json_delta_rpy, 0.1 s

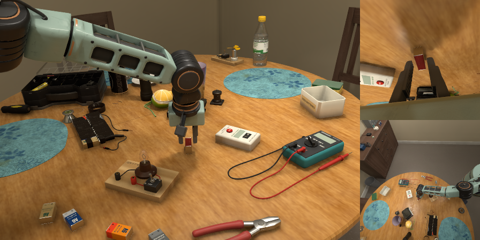R 719 -329 778, 24 7 -97, -26 96 1, 26. Camera -15 -540 1244, 85 26 -46, 27 -96 -6

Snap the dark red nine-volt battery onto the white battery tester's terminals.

{"arm": {"position": {"x": 1.6, "y": 0.5, "z": -4.5}, "grip": 0.31}}
